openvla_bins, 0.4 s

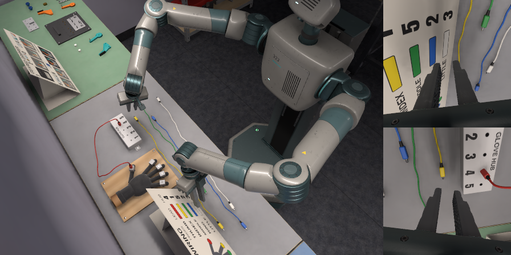R -293 -96 1412, -22 32 92, -91 27 -31, 22. L 31 290 1133, 17 77 62, 65 -56 51, 22. Camera 2032, -5 -53 -85

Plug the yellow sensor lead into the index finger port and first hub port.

132 140 142 179 108 108 44 164 159 125 110 175 126 44
